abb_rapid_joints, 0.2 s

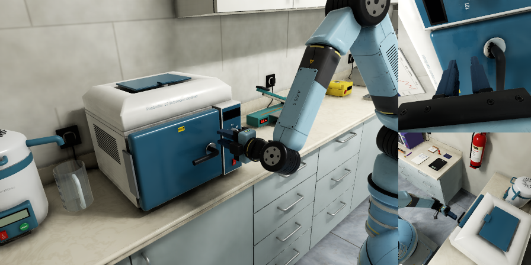R joints -60 26 16 125 -107 88 59, 529 489 219, 100 1 0, 0 0 -100, 24. Camera -88 1032 567, 75 -55 -37, -61 -79 -8
MoveAbsJ [-60.1,26.0,15.7,124.9,-107.4,87.7,59.3], vmax, fine, tool0;
g_MoveTo 23.8;

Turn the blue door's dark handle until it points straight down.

MoveAbsJ [-62.9,30.0,16.6,122.4,-105.3,90.9,60.2], vmax, fine, tool0;
g_MoveTo 49.3;
